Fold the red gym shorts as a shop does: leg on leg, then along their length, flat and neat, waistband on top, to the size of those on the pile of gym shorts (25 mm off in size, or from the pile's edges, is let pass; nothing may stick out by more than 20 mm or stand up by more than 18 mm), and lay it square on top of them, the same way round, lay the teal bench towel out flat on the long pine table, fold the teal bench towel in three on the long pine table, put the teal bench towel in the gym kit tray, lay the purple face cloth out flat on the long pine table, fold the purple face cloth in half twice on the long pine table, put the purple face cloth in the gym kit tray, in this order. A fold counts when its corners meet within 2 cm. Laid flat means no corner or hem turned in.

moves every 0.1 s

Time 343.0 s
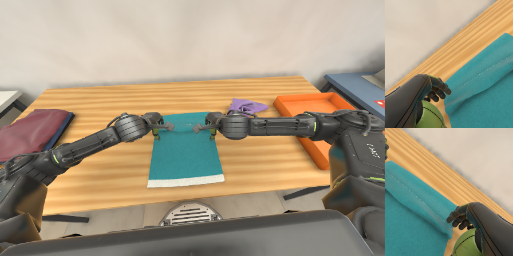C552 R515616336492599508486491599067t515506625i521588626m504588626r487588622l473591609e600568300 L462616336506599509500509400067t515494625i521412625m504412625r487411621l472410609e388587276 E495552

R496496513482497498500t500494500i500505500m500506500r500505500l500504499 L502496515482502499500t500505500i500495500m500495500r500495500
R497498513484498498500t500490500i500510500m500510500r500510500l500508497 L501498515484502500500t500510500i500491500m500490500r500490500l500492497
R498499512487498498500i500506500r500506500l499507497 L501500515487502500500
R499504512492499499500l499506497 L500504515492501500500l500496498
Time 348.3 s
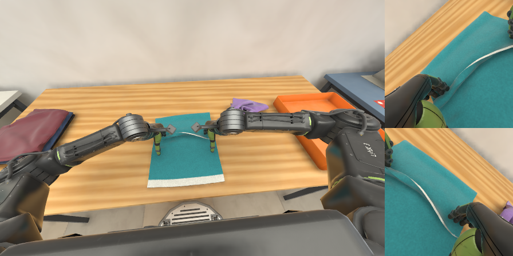C552 R515623326496599485483514598089t515495625i521599626m504599625r487599622l472598606e599569301 L464624323506599486497486401089t514505625i521401625m504401625r487401622l473403606e389588277 E495552

R501499491 L501499489
R500498490 L501500489
R500499489 L501500489
R501499488e501499499 L501499488i501501500
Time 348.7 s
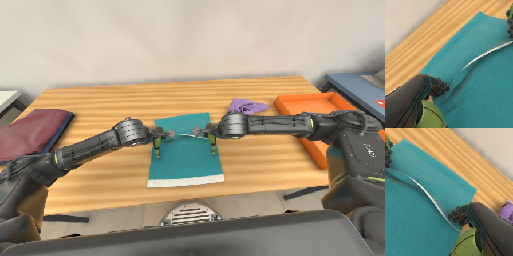C552 R515623322496599485483514598089t515495625i521599626m504599625r487599622l472598606e599569301 L464624319506599486497486401089t514505625i520401625m504401625r487401622l473403606e388589275 E495552

R501499488e501497500 L501499488
R501498488 L501499489
R501499492 L500499492
Li500499500
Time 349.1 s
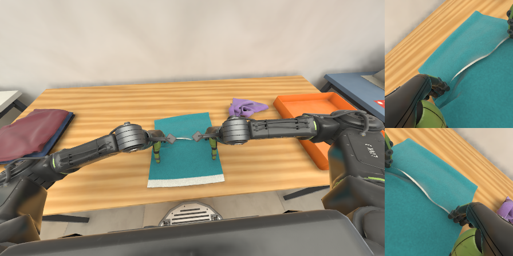C552 R515623318495599485483514598089t515495625i521599626m504599625r487599622l472598606e600569300 L464624315506599486497486401089t514505625i521402625m504401625r487401622l473403606e388589274 E495552

Lm500501500
hold
hold
hold
R499495499 L500491500
